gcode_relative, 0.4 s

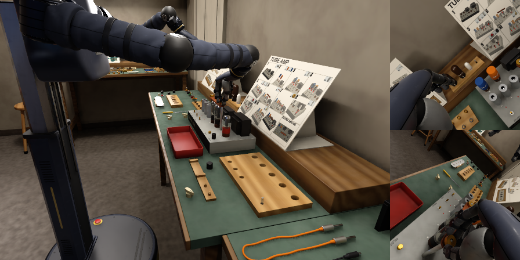R 565 32 183, -4 10 -99, -40 91 11, 15, tips 15 30 125, 24 59 126, 6 60 126, -10 40 66, -21 39 60. L 459 330 313, 0 0 -100, -100 0 0, 96, tips 15 12 123, 21 -106 124, 4 -106 125, -13 -107 122, -28 -104 102. Base. Camera 401 -915 450, 6 92 -38, 100 -6 0

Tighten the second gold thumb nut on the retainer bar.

T1 G91 G1 X0.9 Y-1.0 Z-0.1 A-0.4 B-0.3 C-27.8 S0.3
T1 M100 (thumb) 0.6 12.2 -3.7
T1 M100 (index) -0.9 -3.9 -1.8
T1 M100 (middle) -0.5 -6.9 -2.3
T1 M100 (ring) 0.0 -0.3 -2.1
T1 M100 (little) 0.3 0.5 -2.5
